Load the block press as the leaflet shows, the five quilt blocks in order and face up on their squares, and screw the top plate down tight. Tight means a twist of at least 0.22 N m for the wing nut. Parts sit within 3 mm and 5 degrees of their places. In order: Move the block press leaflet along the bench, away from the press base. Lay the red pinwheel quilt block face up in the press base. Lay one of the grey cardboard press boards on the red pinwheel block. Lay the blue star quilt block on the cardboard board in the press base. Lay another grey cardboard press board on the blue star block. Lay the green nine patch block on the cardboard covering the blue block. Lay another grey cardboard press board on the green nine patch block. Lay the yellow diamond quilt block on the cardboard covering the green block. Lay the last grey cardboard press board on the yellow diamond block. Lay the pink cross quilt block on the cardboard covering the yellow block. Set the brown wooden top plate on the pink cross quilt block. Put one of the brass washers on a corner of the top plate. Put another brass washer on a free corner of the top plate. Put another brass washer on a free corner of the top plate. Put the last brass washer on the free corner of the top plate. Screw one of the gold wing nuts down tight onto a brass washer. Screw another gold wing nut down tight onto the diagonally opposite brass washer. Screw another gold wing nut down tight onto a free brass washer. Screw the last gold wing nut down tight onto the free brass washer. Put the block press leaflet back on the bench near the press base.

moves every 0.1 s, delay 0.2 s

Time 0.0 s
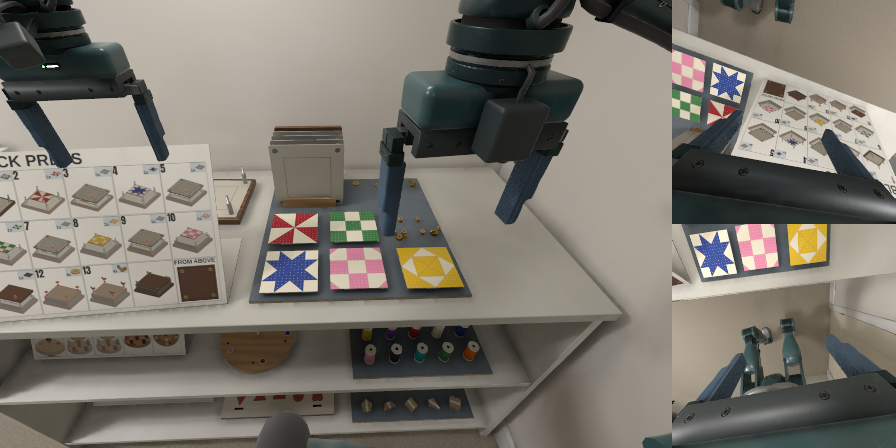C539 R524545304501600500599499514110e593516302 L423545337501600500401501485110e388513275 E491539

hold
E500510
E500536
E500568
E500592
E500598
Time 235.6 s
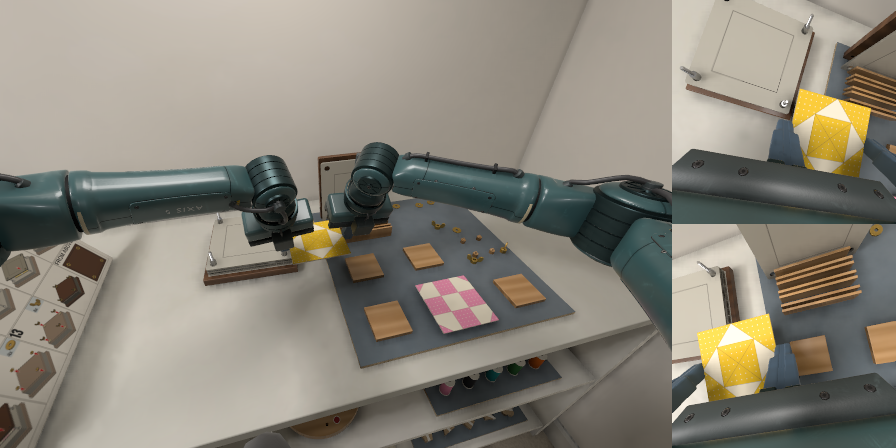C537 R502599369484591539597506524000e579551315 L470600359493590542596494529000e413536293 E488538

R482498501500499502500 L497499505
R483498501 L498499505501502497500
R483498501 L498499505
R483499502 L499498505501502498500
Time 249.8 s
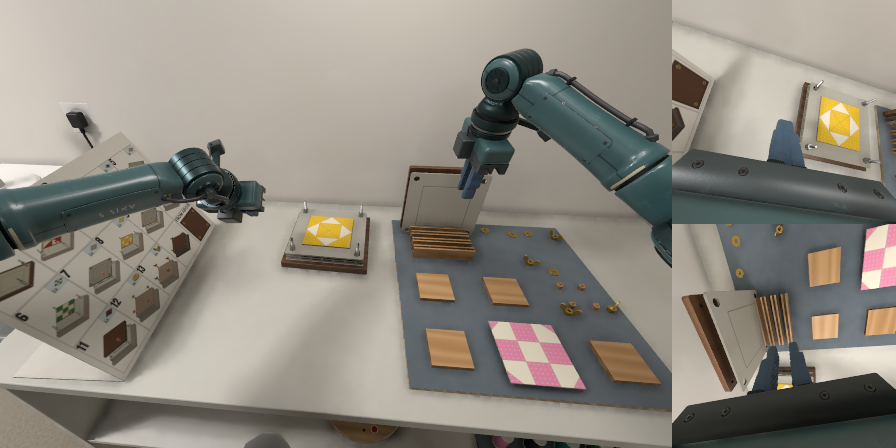C537 R562577372501599513499513401016e597549305 L453593380512576564599491491000e400542287 E488538

R517500490499504500500 L519500505500504500500 B499496520
R516500490499504500500 L518500504500504500500 B500497519
R514500490500504500500 L516500504500504500500 B500497518
R513500491500503500500 L515500504500503500500 B500497517
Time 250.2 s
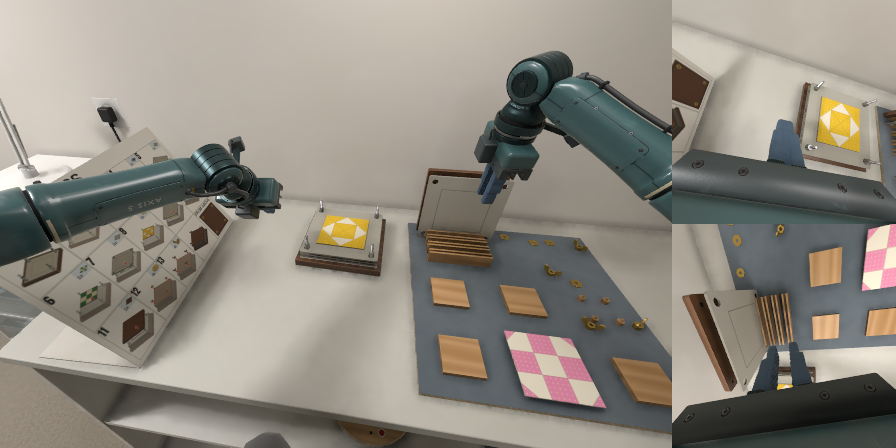C537 R570577367501599513493513401016e603549300 L462593383516576562598492485000e406542290 E488538

R513500492500503500500 L515500503500503500500 B499497515
R511500493500503500500 L513500502500503500500 B500497513
R510500493 L511500502500502500500 B500497512
R508500494500502500500 L510499502500502500500 B500498511
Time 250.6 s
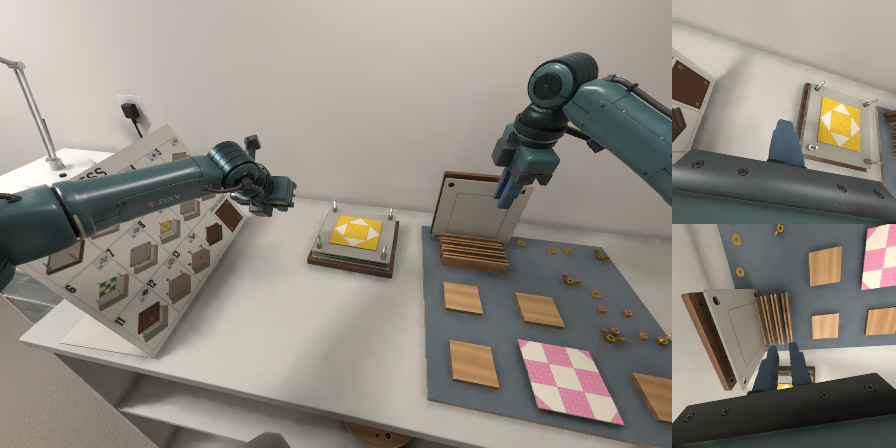C537 R576577363502599513488513402016e608549295 L469593385519577561598492480000e411543292 E488538

R507500495 L508500501 B499498509
R505500496500502500500 L506500501500501499500 B500499507
R504500497 L505500501 B500499505
R502500499 L503500501500501500500 B500499503
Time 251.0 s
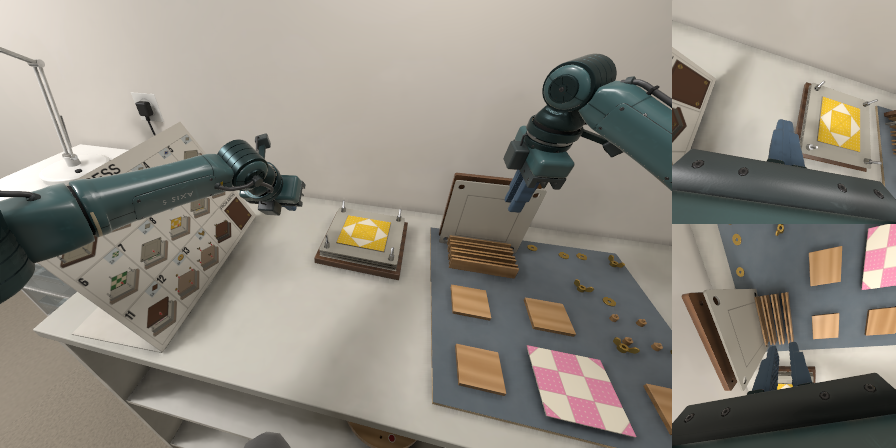C537 R579577361502599513485513402016e611549292 L473593385521577561597491477000e414544293 E488538

R501500499
L501499500
hold
hold
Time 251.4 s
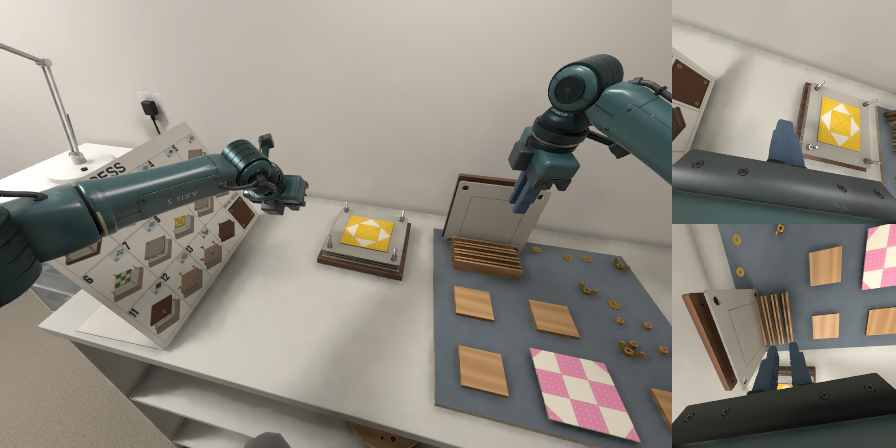C537 R580577360503599513483513402016e611549291 L474593385522577560597491476000e415544294 E488538

R501500504499500500500 L500500500
R502500510498501501500
R504500518497502501500
R507500525496503501500
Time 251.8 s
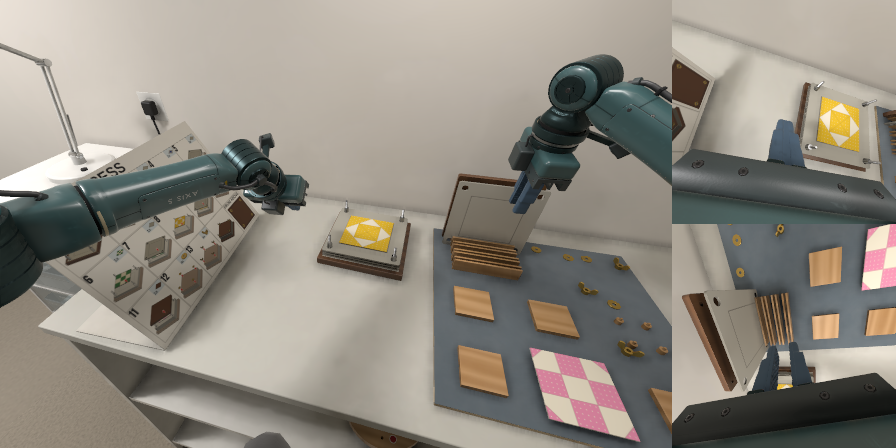C537 R581577360502599513484513402016e611549292 L474593386522577560597491476000e415544294 E488538

R508499529495503501500
R508499530495503501500
R508499529496503501500
R507499527496503501500
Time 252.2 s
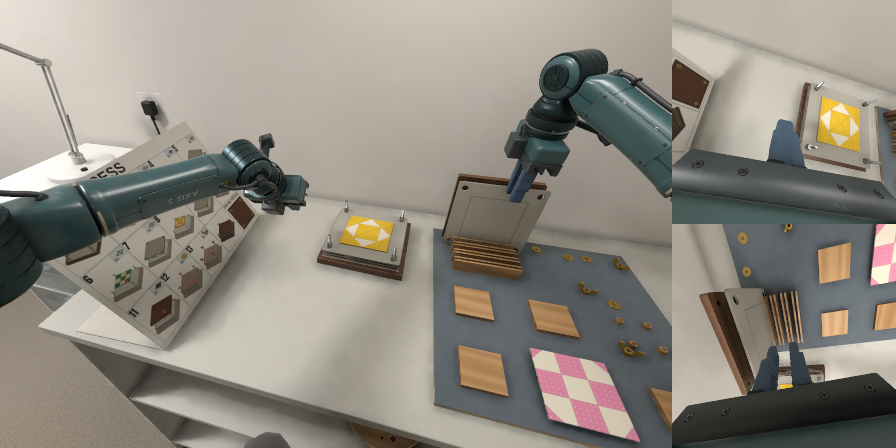C537 R583577370501600506480506402016e603548300 L474593385522577560597491476000e415544294 E488538

R506500521497503500500
R504501514498502500500
R502505506
R500509502
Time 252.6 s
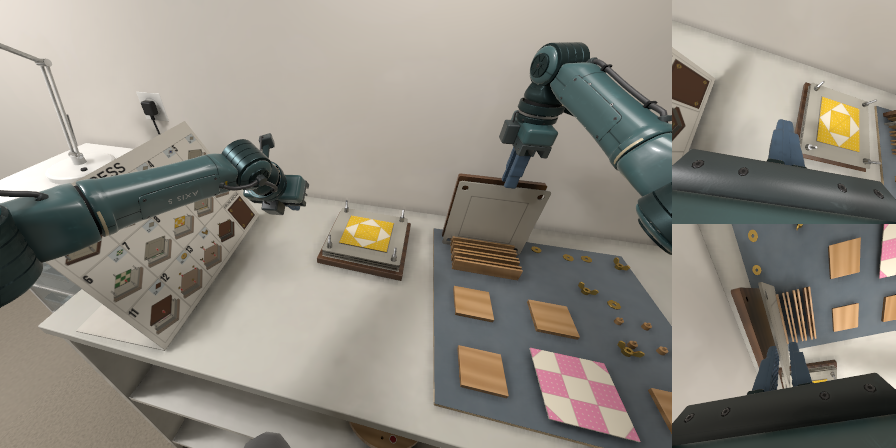C537 R586576381499600499475499403016e590543310 L474593385522577560597491476000e415544294 E488538

R500512500
R500513500
R500514500
R499513500
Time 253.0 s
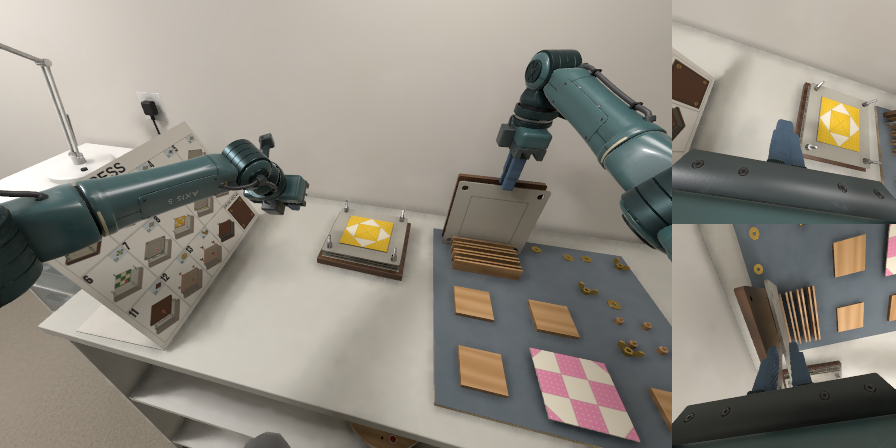C537 R586580382499600499475499403016e588543311 L474593385522577560597491476000e415544294 E488538

R499510500
R500506500
hold
hold
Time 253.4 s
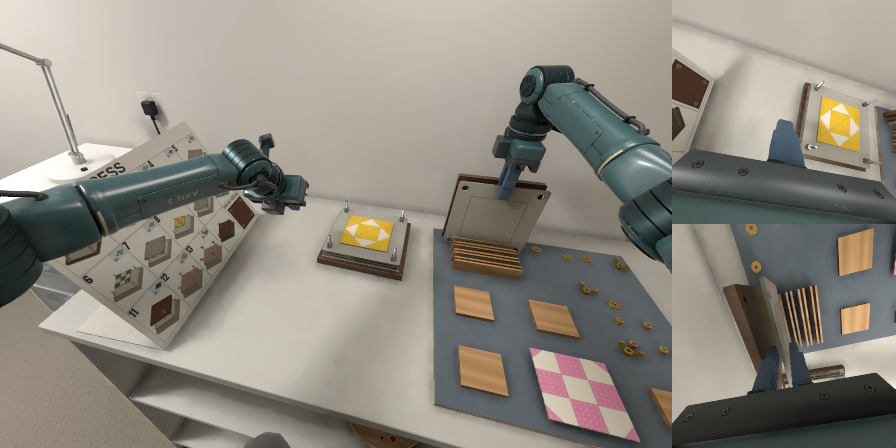C537 R586585382499600499475499403016e589546310 L474593385522577560597491476000e415544294 E488538

hold
R500500500500500500484
hold
hold
hold
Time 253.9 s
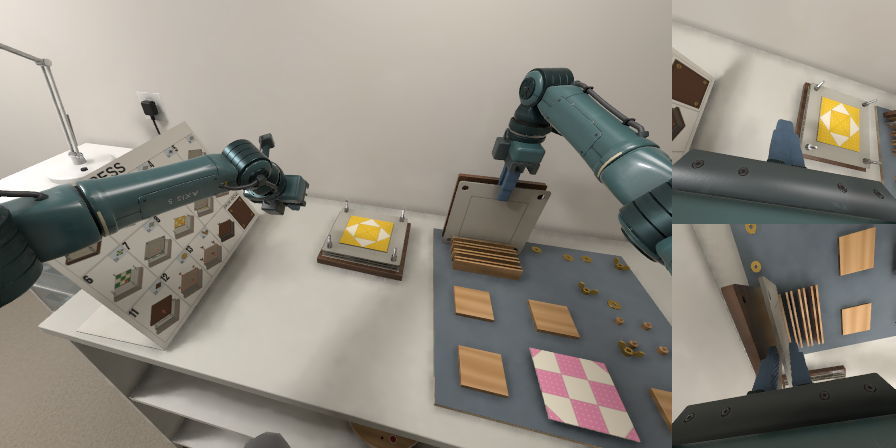C537 R586586382499600499475499403013e589546310 L474593385522577560597491476000e415544294 E488538

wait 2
R500499499
R500497499
R500494500
R500491500
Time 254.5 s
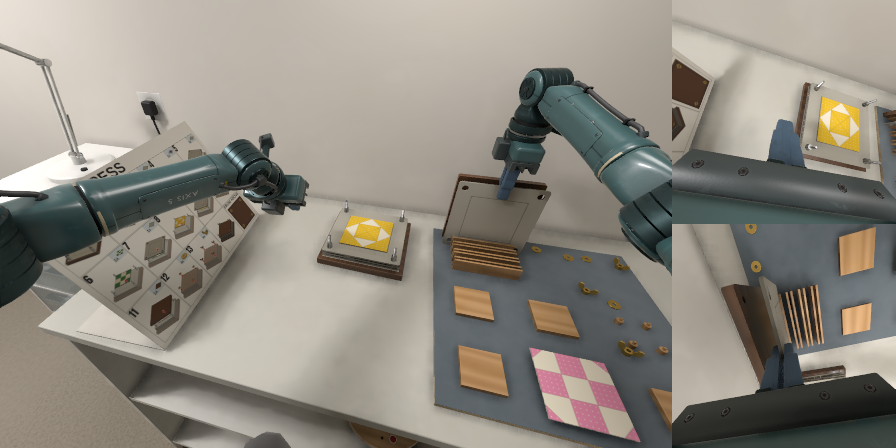C537 R586586382499600499475499403004e589546310 L474593385522577560597491476000e415544294 E488538

R499488500
R499486500
R500485500
R500486500
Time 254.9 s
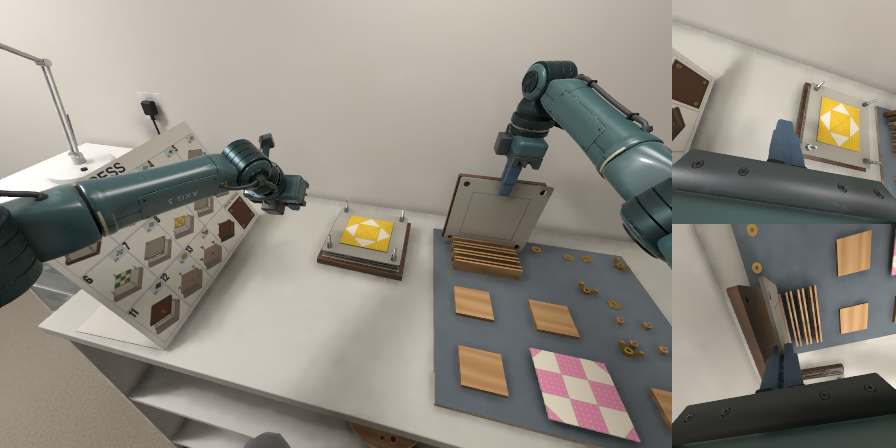C537 R586582382499600499475499403004e589545310 L474593385522577560597491476000e415544294 E488538

R500489501
R500493501
hold
hold
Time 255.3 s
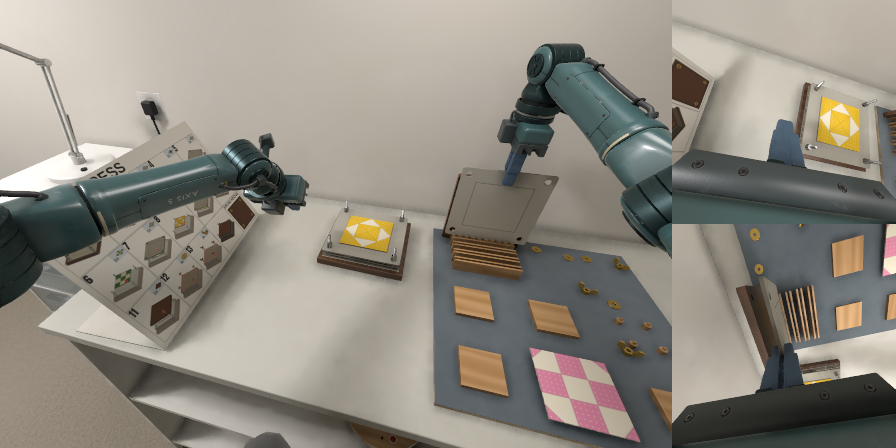C537 R586577382499600499475499403004e588542311 L474593385522577560597491476000e415544294 E488538

hold
R497498496501499500500
R494496491502498499500
R490493483504496498500e525508484
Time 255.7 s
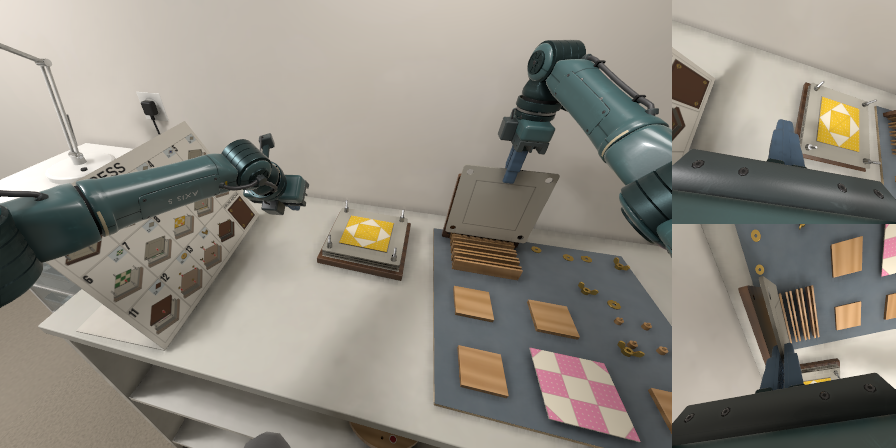C537 R586576383499600499475499403004e587541312 L474593385522577560597491476000e415544294 E488538

R485491476506494498500
R482490471507492498500
R480490470507491497500e527501478
R478492469507489495500
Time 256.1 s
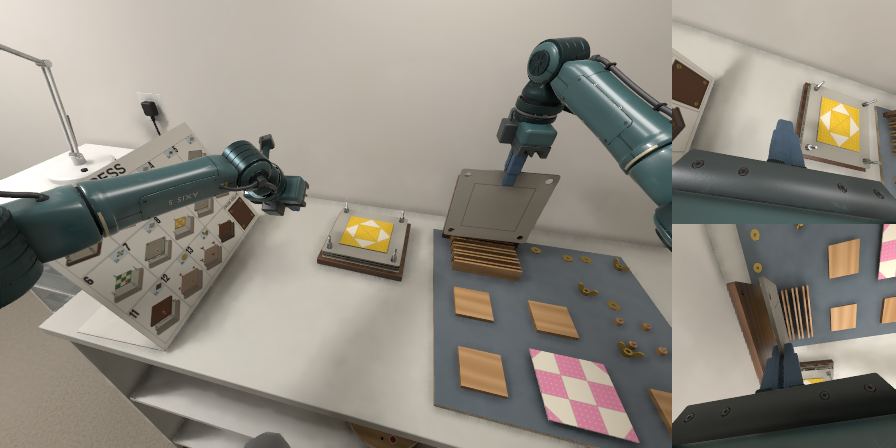C537 R582574376502600506480506402004e597545305 L474594385522577560597491476000e415544294 E488538

R477495469507488494500
R476498472508487493500
R475499474508485493500
R474499474508485492500
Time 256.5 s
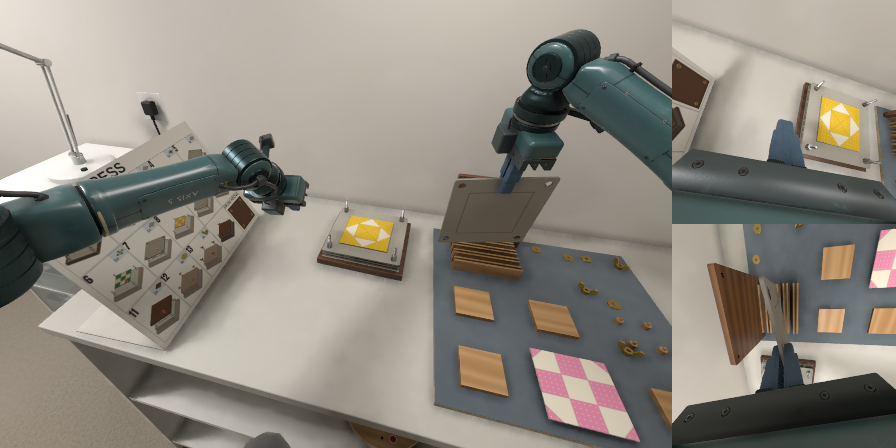C537 R573570363507598518497518402004e607546297 L474593385522577560597491476000e415544294 E488538

R475498474508485492500e505497495
R475497474508485492500
R474496473508485492500
R473495473508486492500
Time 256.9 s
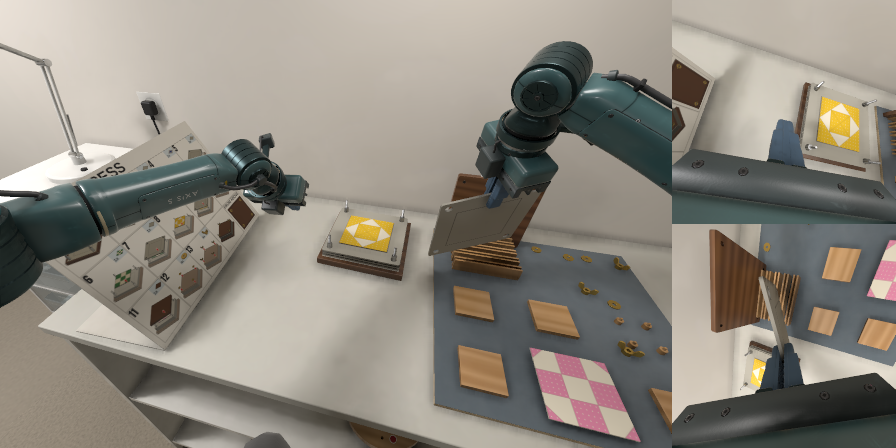C537 R562569352513594532521529407004e610545293 L474593386522577560597491476000e415543294 E488538

R473496474508486491500e495494506
R474496476508485491500e494488508
R475498477508485491500e492485510
R478499483506487490500e487487513
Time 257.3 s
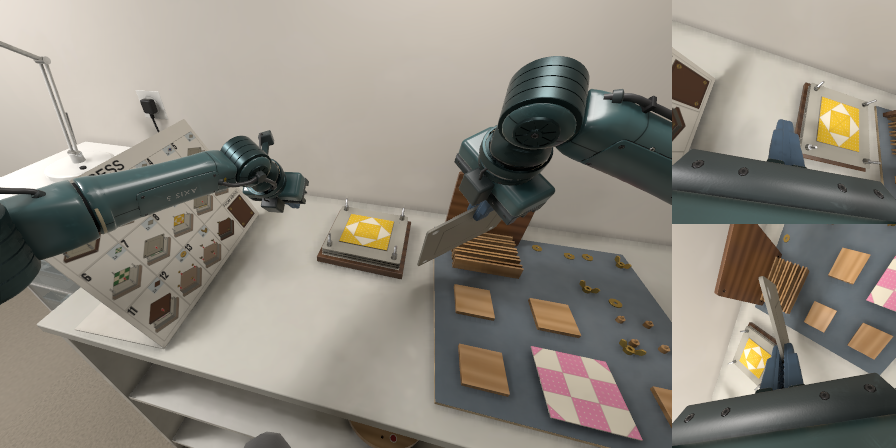C537 R551568340516587547544536418004e609545294 L474593385522577560597491476000e415544294 E488538

R480498490505488489500e484485516
R484502496505488487500e483484515
R487504501504489485500e483482513 Le500503500
R489504504504490485500e482479512
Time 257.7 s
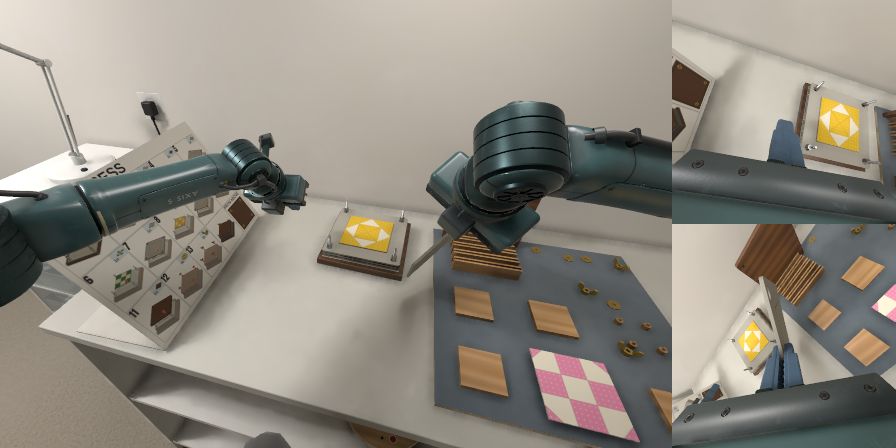C537 R542568333518579559565535433004e604540300 L474594385522577560597491476000e415544294 E488538

R489503506504490485500
R489500506504489485500e481490512
R489502505504490484500
R489503506504490485500
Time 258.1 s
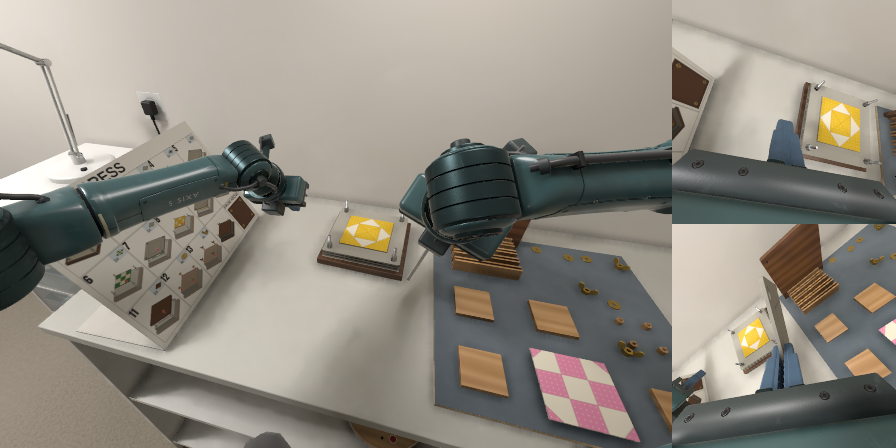C537 R537568335525570567581523446004e597531305 L474593385522577560597491476000e415544294 E488538

R488503506504490485500
R489502505504489485500
R488502504504489484500e481494508
R489502504504490485500
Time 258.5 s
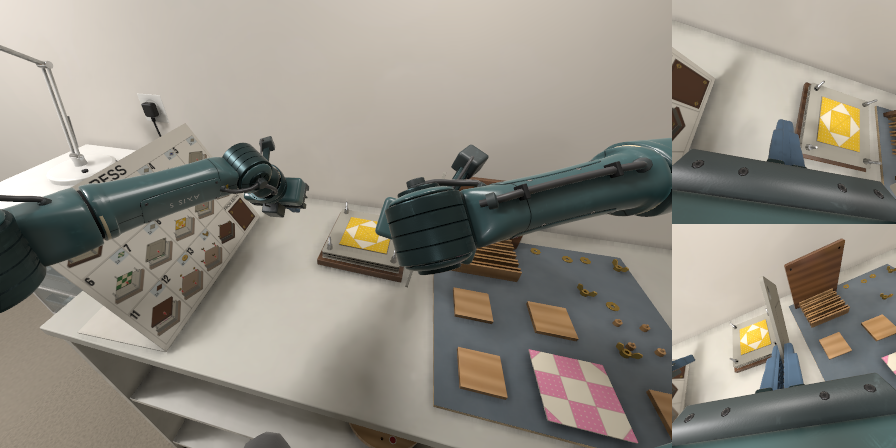C537 R532570338529559575592505461004e588531310 L474595385522577560597491476000e415545294 E488538

R489502504504491486500
R489502504504491486500
R487503505504490485500e481493506
R487503506504490484500
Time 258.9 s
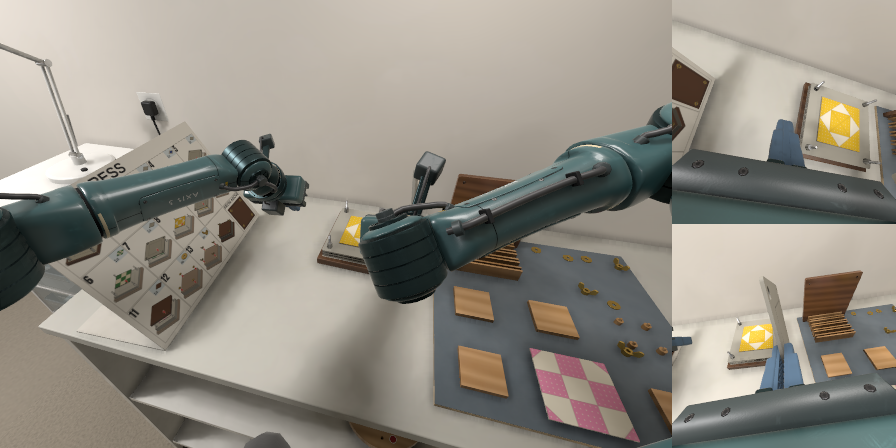C537 R527570340529548583596486475004e581528314 L474594385522577560597491476000e415545294 E488538

R488504506503491484500
R490506507502492484500
R491508510502493483500
R493511513501495482500e479496504
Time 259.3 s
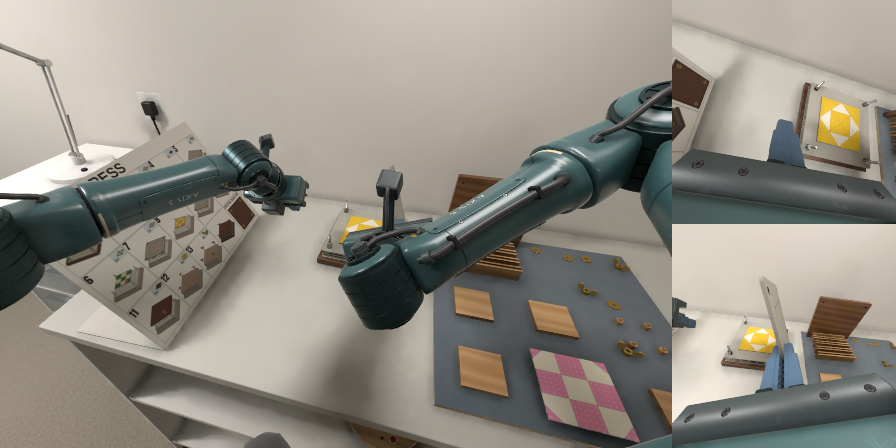C537 R521571342527537589592464487004e572526316 L474594385522577560597491476000e415545294 E488538

R494513514501497482500
R495513515501497482500
R495514515500497481500
R495513515500497481500
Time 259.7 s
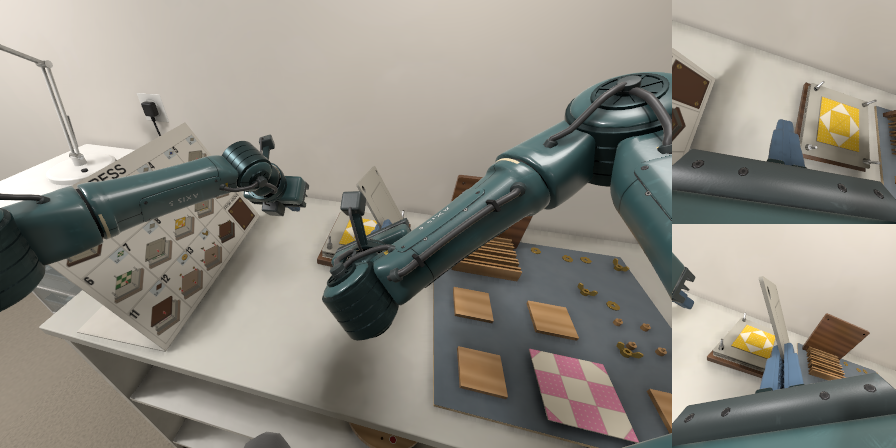C537 R517576348528528592581441493004e564525318 L474594386522577560597491476000e415545294 E488538

R495513515500497481500
R495513515500497481500e478502501
R494514515500497481500
R493513515501497482500
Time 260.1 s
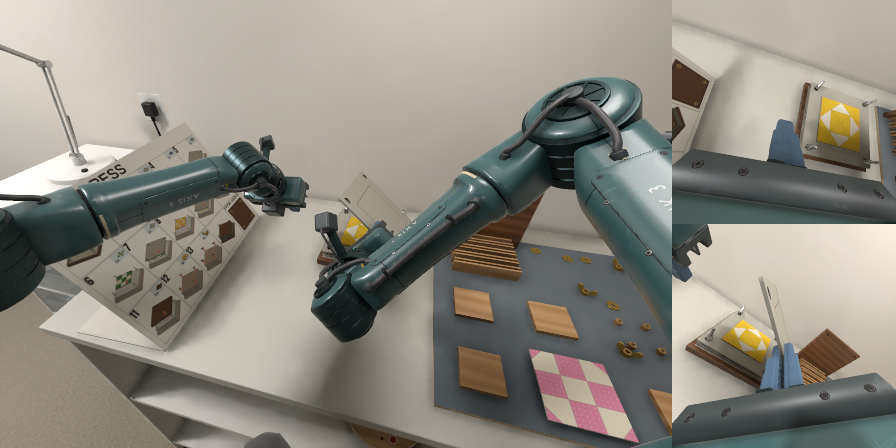C537 R515582354531519593561421496004e555526319 L474594385522577560597491476000e415545294 E488538

R493514515501497482500
R494514514500497482500
R496514514500498483500
R498515515500498486500
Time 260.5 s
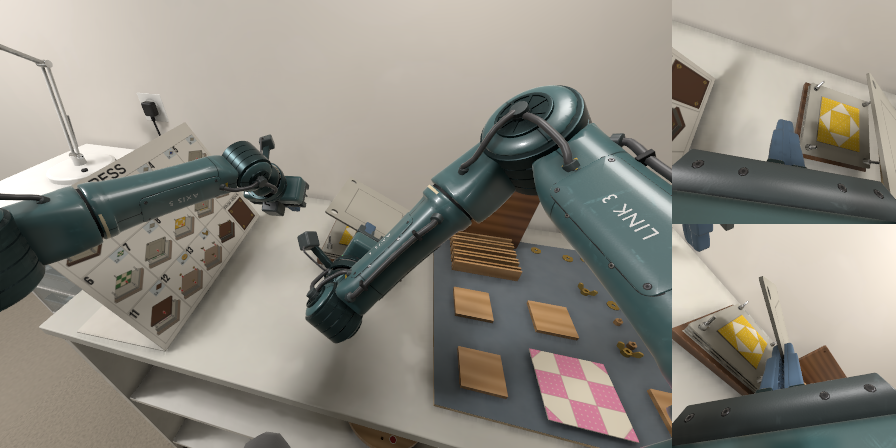C537 R512588361531509595537407497004e546529319 L474594385522577560597491476000e415545294 E488538

R500516516500498488500e496517501
R502518516499499489500e503522502
R503518515499500490500e505524502
R502515513500500491500e505522501
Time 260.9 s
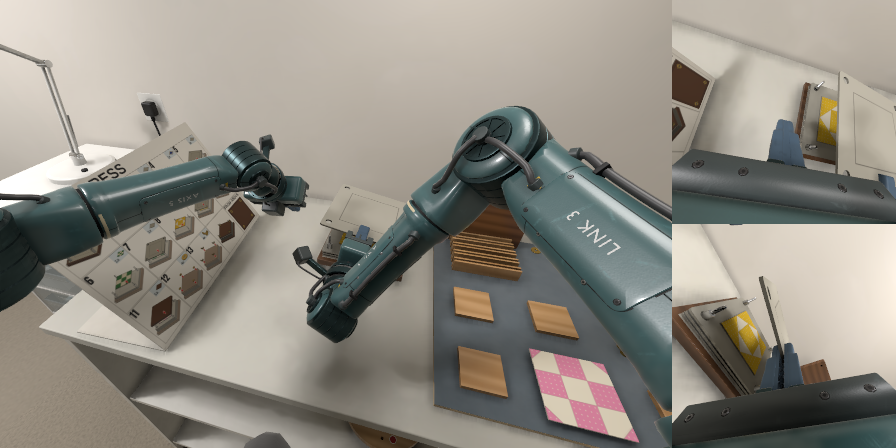C537 R511594368529503596516401498004e541534319 L474594385522577560597491476000e415545294 E488538

R501512510500499493500e506519500 Le500500500
R501506506500500496500
R501503503500500498500e504507500
hold
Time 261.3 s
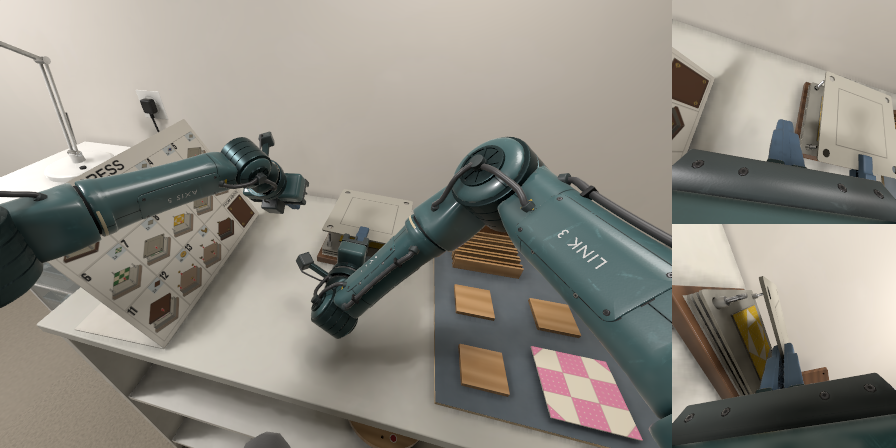C537 R511600373529500596502400499004e544542320 L475593385522577560597491476000e415544293 E488538

hold
hold
hold
hold
